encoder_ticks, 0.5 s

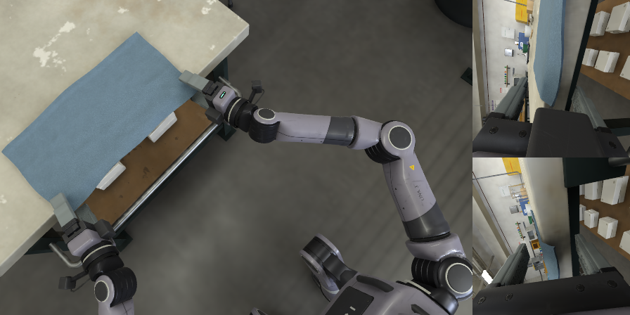R joints 94 34 -87 74 -147 38 151, 740 -202 832, 97 13 -22, -22 -3 -97, 76. L joints 95 32 -87 75 -148 39 154, 736 180 835, 96 -14 -22, -22 3 -98, 76. Torso joints 45. Camera 428 -18 1521, 16 -18 -97, -74 -67 0
3123,2434,1058,2891,372,2476,3771,76,3131,2409,1052,2898,360,2497,3795,76,45

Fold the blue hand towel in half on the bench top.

3145,2418,1058,2858,416,2473,3734,37,3154,2392,1051,2865,398,2496,3765,38,52
